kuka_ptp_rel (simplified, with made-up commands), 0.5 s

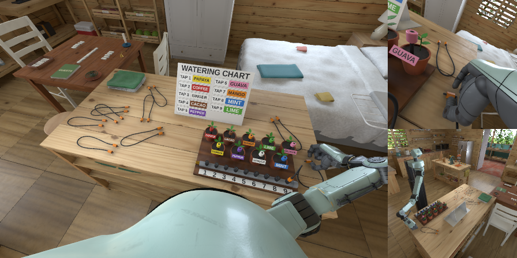R joints 55 44 58 38 -88 -49, 580 -457 837, 1 22 -97, 100 3 2, 13, tips 23 33 129, 23 79 130, 8 53 90, -13 48 80. Torso joints 575. Base. Camera 102 18 1548, 59 15 -79, 25 -97 0

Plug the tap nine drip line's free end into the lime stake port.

PTP_REL {A1 -0.18, A2 6.04, A3 -13.60, A4 1.55, A5 0.17, A6 -11.76}
GRIP(13.6)
